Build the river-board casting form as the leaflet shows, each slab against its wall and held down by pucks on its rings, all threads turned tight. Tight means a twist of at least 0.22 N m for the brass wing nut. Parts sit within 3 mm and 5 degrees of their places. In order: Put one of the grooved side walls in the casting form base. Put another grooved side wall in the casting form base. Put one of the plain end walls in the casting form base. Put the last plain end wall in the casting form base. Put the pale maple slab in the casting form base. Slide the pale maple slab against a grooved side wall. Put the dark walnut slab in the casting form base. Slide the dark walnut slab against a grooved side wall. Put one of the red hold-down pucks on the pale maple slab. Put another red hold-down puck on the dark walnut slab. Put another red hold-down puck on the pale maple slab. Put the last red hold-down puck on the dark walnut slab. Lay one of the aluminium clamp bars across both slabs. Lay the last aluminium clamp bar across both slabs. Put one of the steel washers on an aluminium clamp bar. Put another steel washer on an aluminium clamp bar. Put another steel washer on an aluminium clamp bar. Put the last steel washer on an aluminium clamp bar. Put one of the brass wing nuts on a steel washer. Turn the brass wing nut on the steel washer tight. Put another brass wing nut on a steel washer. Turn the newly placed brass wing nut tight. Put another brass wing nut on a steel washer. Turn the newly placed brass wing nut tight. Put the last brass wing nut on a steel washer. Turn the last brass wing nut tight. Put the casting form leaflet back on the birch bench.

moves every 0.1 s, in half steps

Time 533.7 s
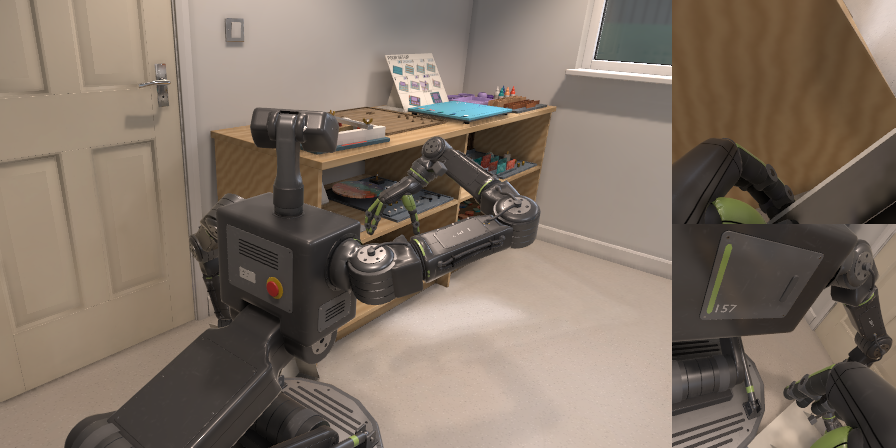C521 R540621557500599487400500497096t516488623i521604625m504606626r487607622l472603603e595593503 L441769652512595528462530413000t515455623i521443625m507443624r490457556l478458551e408659610

L496490496494500503500
L498490496
L500490496496500502500
L498490496494500503500
L496490496
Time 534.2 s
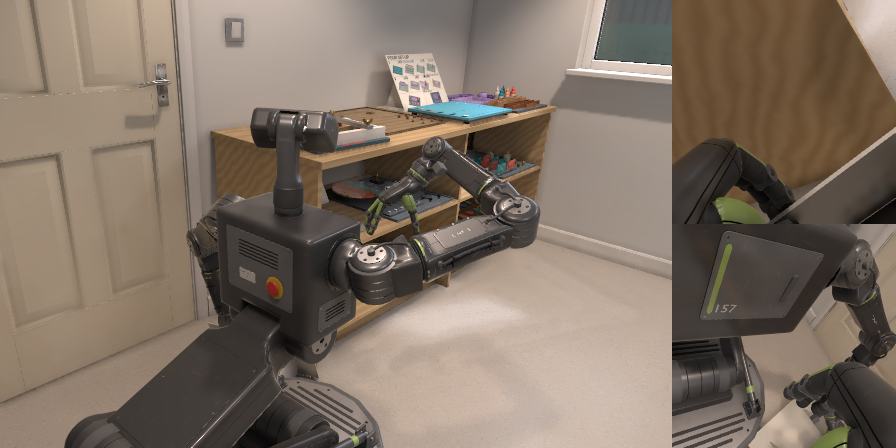C521 R540621557500599487400500497096t516488623i521604625m504606626r487607622l472603603e595593503 L440768651510597524462526411000t515455623i521443625m507443624r490457556l478458551e406656612

L499490494496500502500
L498490496494500501500
L498490496494500503500
L496490496496500504500
L499490494496500502500
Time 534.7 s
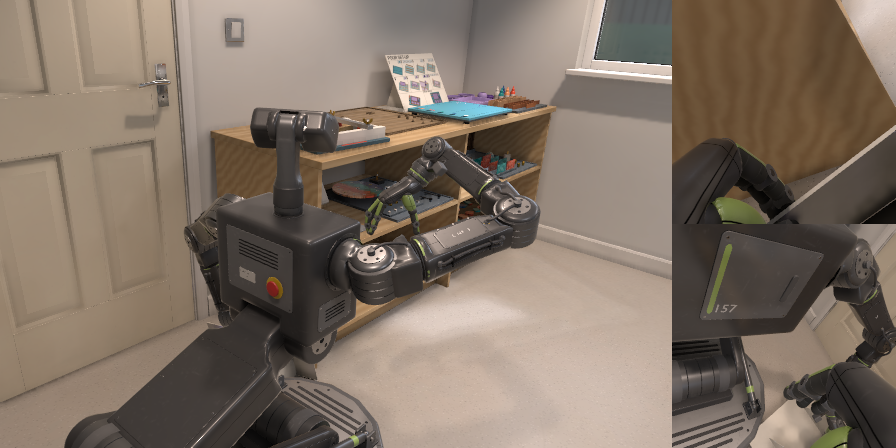C521 R540621557500599487400500497096t516488623i521604625m504606626r487607622l472603603e595593503 L439766649508598519461521410000t515455623i521443625m507444624r490457556l478458551e404653613

L498492496494500501500
L498492496494500503500
L499490494496500504500
L499490494496500504500
L499492494494500501500
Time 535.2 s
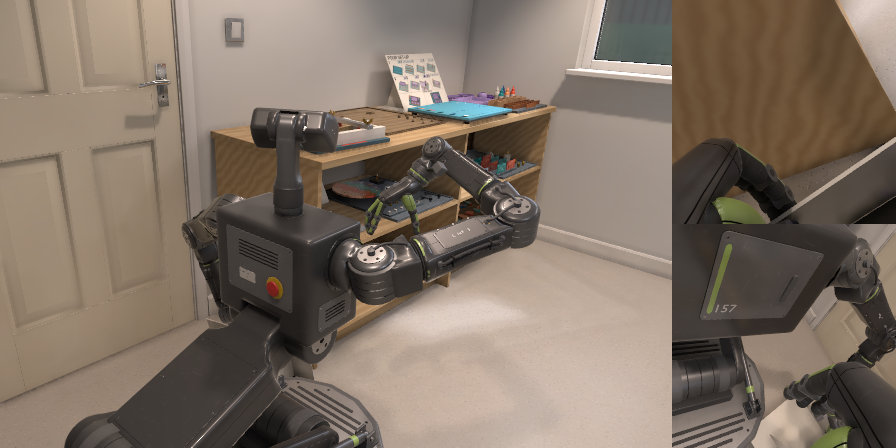C521 R540621557500599487400500497096t516488623i521604625m504606626r487607622l472603603e595593503 L439765647506599515461516409000t515456623i521444625m507443624r490457556l478458551e402650614

L498490496494500501500
L498490496494500501500t506463476i499519491
L499490494494500503500
L499490494494500503500
L499490494494498503500t509462476i503519491m499517491
